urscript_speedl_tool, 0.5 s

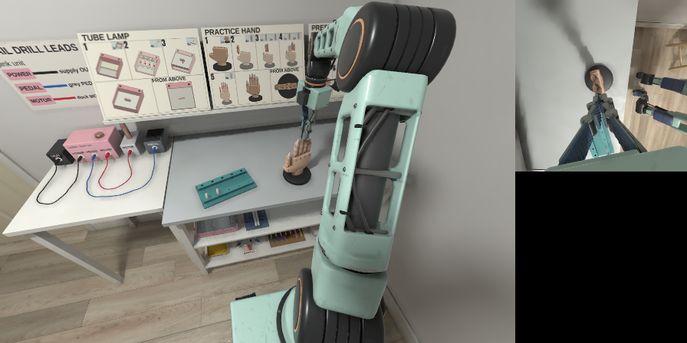R 175 424 604, 0 100 0, 49 0 -87, 2. Camera 662, 0 72 69, 100 0 0

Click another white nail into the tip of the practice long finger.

speedl(in_tool([0.001, -0.004, 0.016, 0.00, 0.00, 0.00]), a=5)
rq_move(255)
